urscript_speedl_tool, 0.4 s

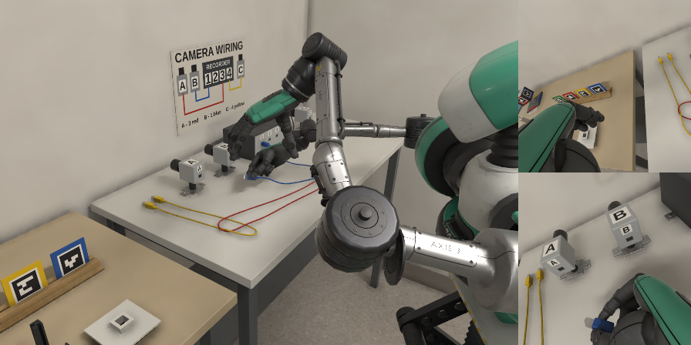R -21 543 1114, -57 55 -60, -51 34 79, 2, tips 16 34 124, 16 60 125, 7 44 66, -10 42 58, -22 41 53. L 12 317 757, 0 100 0, 100 0 -9, 96, tips 15 12 123, 21 -106 124, 4 -106 125, -13 -107 122, -28 -104 102. Base. Camera 612, 0 43 90, 100 0 0

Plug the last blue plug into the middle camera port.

speedl(in_tool([0.002, 0.041, -0.052, 0.16, 0.60, 0.92]), a=5) # right
rq_move(255) # right
set_thumb([0.000, 0.000, 0.000]) # right
set_index([0.000, 0.000, 0.000]) # right
set_middle([0.000, 0.000, 0.000]) # right
set_ring([0.000, 0.000, 0.000]) # right
set_little([0.000, 0.000, 0.000]) # right
speedl(in_tool([0.000, 0.000, 0.000, 0.00, 0.00, 0.00]), a=5) # left
rq_move(0) # left
set_thumb([0.000, 0.000, 0.000]) # left
set_index([0.000, 0.000, 0.000]) # left
set_middle([0.000, 0.000, 0.000]) # left
set_ring([0.000, 0.000, 0.000]) # left
set_little([0.000, 0.000, 0.000]) # left
set_base([0.000, 0.000, 0.000])
